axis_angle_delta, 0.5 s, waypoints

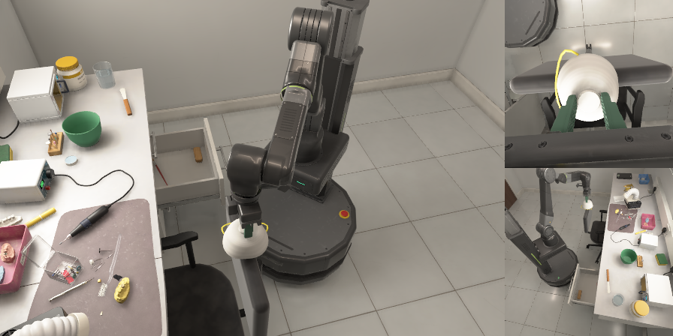R 588 82 890, 0 0 -100, 71 71 0, 34. Camera 1064 375 1689, -60 -35 -72, -51 86 1

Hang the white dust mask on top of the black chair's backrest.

position: -0.1 0.0 -0.1; rotation: 0.76 -0.64 0.11 0.1; gripper: 3.3
